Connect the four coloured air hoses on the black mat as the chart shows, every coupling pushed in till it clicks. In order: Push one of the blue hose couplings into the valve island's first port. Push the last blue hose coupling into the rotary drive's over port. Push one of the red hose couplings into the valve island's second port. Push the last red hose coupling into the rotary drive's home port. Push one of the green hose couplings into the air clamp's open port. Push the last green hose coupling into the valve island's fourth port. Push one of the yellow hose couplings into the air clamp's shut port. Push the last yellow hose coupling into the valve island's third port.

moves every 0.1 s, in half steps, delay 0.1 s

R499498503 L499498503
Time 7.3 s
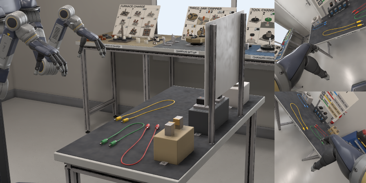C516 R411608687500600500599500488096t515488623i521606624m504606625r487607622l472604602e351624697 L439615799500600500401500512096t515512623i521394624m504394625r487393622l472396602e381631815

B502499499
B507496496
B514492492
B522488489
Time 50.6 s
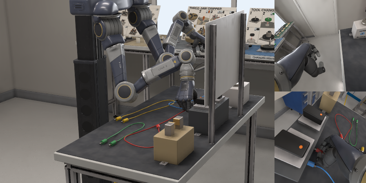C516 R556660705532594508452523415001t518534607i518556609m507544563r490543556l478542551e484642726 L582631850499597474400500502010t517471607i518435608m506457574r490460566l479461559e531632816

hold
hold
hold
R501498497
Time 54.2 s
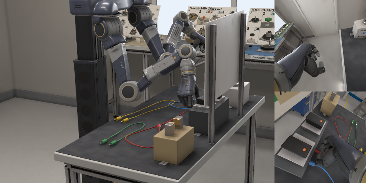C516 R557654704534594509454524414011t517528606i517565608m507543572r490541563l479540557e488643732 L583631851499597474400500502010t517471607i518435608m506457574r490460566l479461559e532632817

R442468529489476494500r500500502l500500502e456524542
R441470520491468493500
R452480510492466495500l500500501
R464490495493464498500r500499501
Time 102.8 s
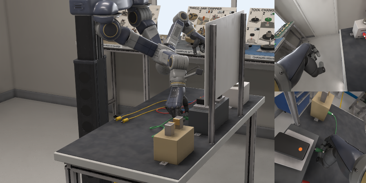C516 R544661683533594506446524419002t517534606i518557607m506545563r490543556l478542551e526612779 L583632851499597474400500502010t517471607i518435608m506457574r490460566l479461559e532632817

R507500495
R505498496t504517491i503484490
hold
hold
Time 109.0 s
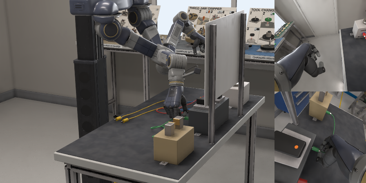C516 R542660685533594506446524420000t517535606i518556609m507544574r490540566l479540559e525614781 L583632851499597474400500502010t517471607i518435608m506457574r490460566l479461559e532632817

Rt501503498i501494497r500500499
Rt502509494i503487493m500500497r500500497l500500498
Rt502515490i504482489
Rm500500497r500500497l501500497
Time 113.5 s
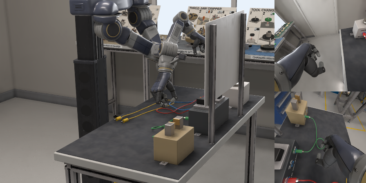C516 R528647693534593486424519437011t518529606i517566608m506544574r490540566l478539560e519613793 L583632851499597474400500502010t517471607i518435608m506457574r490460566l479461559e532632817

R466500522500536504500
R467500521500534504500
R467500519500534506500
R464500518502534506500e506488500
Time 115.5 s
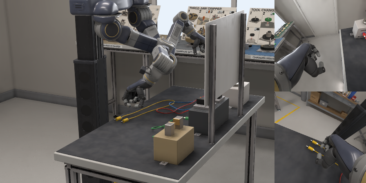C516 R490657713486596478419501558011t518529606i517566608m506544574r490540566l478539560e526607786 L583632851499597474400500502010t517471607i518435608m506457574r490460566l479461559e532632817

R494504502
hold
hold
R487514482
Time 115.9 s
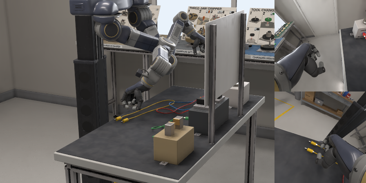C516 R489659714484597480423500563011t518529606i517566608m506544574r490540566l478539560e527606784 L583632851499597474400500502010t517471607i518435608m506457574r490460566l479461559e532632817

R474530465500498500500
R477542468
R486546480
R493538492
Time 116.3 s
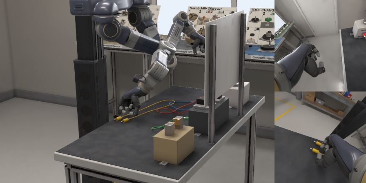C516 R485665709484597480422500563011t518529606i517566608m506544574r490540566l478539560e527610779 L583632851499597474400500502010t517471607i518435608m506457574r490460566l479461559e532632817

R497524497
R498510501
hold
R500502500
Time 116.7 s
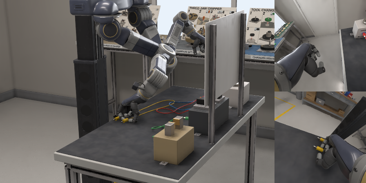C516 R484670708484597480422500563010t518529606i517565607m506543574r490540566l478539560e526613777 L583632851499597474400500502010t517471607i518435608m506457574r490460566l479461559e532632817

Rt500500501
Rt500503501i501496501
Rt500504501
R498502501t500504500i501495500
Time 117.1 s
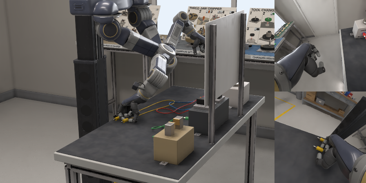C516 R484670708484597480422500563010t518530606i518565608m506543574r490540566l478539560e526613777 L583632851499597474400500502010t517471607i518435608m506457574r490460566l479461559e532632817

Ri500495500
Ri500495500
Ri500498500
Rt500504498i501495497m500500499r500500499l501500499
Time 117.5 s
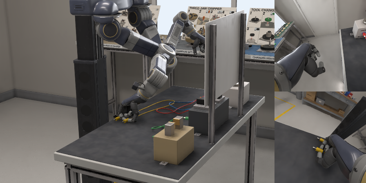C516 R484670708484597480422500563004t518533606i518559608m506543574r490540566l478539560e526613777 L583632851499597474400500502010t517471607i518435608m506457574r490460566l479461559e532632817

Rt501511494i502490493m500500497r500500497l501500497
Rt502515491i503485490
R498496501t501512493i502488493m500500497r500500497
R497470499t501509497i502491497m500500497r500500497l501501497e508486499
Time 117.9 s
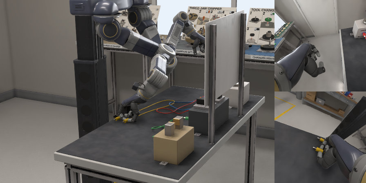C516 R484671708484597480422500563001t518535605i519558606m506544571r490540564l479539558e526613777 L583632851499597474400500502010t517471607i518435608m506457574r490460566l479461559e532632817

R496444495500496500500t500505498i501494498m500500497e514476497
R498432479500488500500i501493498m500500497r500500497
R503434463497478499500t501507497i501492496m500500497r500501497l500500498
R507450450497470497500t501509496i502490495m500500497l500500498
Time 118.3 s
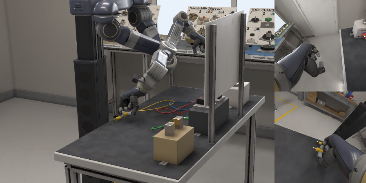C516 R484661705485597479419500559001t518535605i519558607m506544568r490540561l479540555e528610777 L583632851499597474400500502010t517471607i518435608m506457574r490460566l479461559e532632817

R507466446494464496500t501511495i502489494m500500497r500501497l500500498
R506474444494464496500t501510495m500500497l500501498
R505476445497464497500t501507497i501492496m500501498r500501498e506498483
R506480444497464497500t501506497i501493496m500501498e507494480
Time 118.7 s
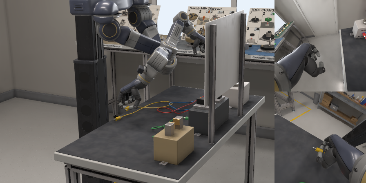C516 R487652694494596473407504538001t518535605i518557608m506544564r490541557l479540552e529610774 L583632851499597474400500502010t517471607i518435608m506457574r490460566l479461559e532632817

R506482442496464495500t501507497m500501499r500501499l500501499
R506488442496462495500r499501499
R505490440498462494500t501506497
R507494440498464494500t501508496i502491495r499501499
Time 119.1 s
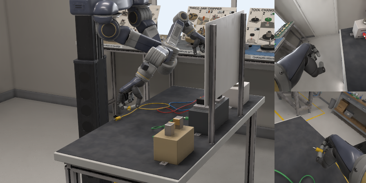C516 R488648681504596471401508511002t518534606i518558608m506545563r490542556l478541551e531609769 L583632851499597474400500502010t517471607i518435608m506457574r490460566l479461559e532632817

R508496441497464493500t501510495i502490494r500501500
R506498442498464494500t501512494i502488493
R506498442498464494500t502514493i503487492e507492457
R508500441498464494500t502515492i503486491e506488453
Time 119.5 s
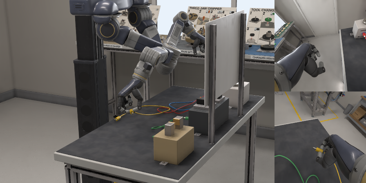C516 R491647668516595474402512483002t518535606i518557607m506545563r490543556l478542551e532609760 L583632851499597474400500502010t517471607i518435608m506457574r490460566l479461559e532632817

R508502443500464494500t502516491i503485491
R508504441500464494500t502517490i504484490
R509504439500464494500t502517491i503484490
R508506441500464494500
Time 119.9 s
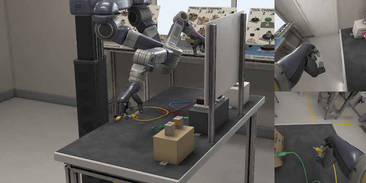C516 R493648655527594480411516457001t518535605i519557607m506545563r490543556l478542551e532607749 L583632851499597474400500502010t517471607i518435608m506457574r490460566l479461559e532632817

R506510444502464493500
R506514442502464495500
R507518440500464496500
R509522439502464495500e476494432
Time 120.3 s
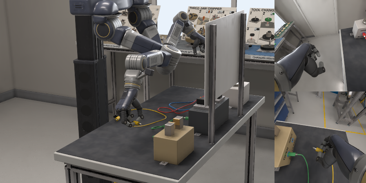C516 R495650642535593490427520435001t518535606i519557607m506545563r490543556l478542551e530606735 L583632851499597474400500502010t517471607i518435608m506457574r490460566l479461559e532632817

R513524439503466497500e474490433
R525530443505472502500
R536536454507480508500
R539528468507488508500
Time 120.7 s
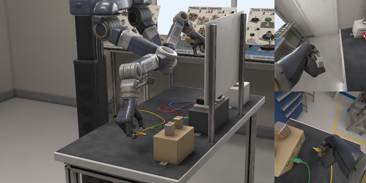C516 R499656628537593502445523420001t518535606i519557607m506545563r490543556l478542551e524605721 L583632851499597474400500502010t517471607i518435608m506457574r490460566l479461559e532632817

R535516480
R522504491501500502500t502515492i502485492
Rt502511495i502489495r500501499
Rt501507497i500492496
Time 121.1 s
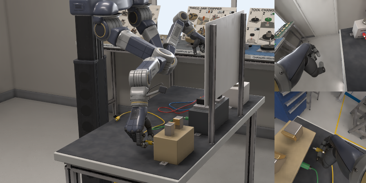C516 R506661623533594508449525418001t518535606i519557608m506545563r490543556l478542551e521606717 L583632851499597474400500502010t517471607i518435608m506457574r490460566l479461559e532632817

hold
Ri499492495
Ri502492496
hold
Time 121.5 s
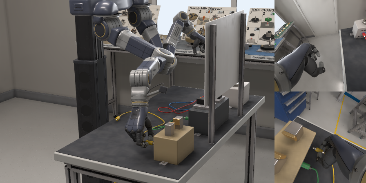C516 R506661623533594508449525418002t518534606i518557608m506545563r490544555l478542551e521606717 L583632851499597474400500502010t517471607i518435608m506457574r490460566l479461559e532632817

R500498504
hold
hold
hold
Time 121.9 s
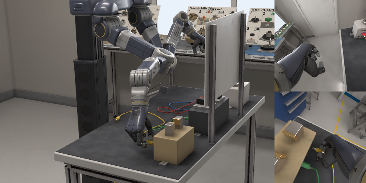C516 R506661623533594508449525418002t518534606i519557608m506545563r490544555l478542551e521606717 L583632851499597474400500502010t517471607i518435608m506457574r490460566l479461559e532632817

R501496497498502501500
R504496494498506501500
R509496495
R509496495
R509496495
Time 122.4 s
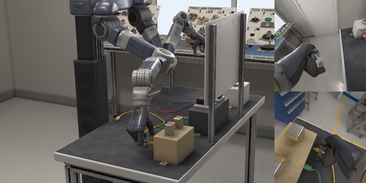C516 R507661622533594506446524419002t518534606i519557608m506545563r490544555l478542551e521606717 L583632851499597474400500502010t517471607i518435608m506457574r490460566l479461559e532632817

R507496497
R504496499
R503498501t503509496
Rt503510495i501491495
